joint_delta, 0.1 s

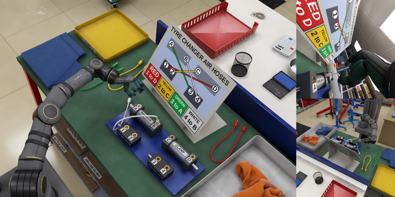R joints 128 -77 120 42 -26 81 69, 615 104 146, 3 -79 -62, 63 -47 62, 9, tips 14 24 90, 15 55 92, 5 36 62. Torso joints 532. Base. Camera 36 -594 1315, 41 45 -80, 77 -63 4

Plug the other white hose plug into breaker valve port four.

R482536526526535488575501t500500500i500501500m500500500 T498 B500500500
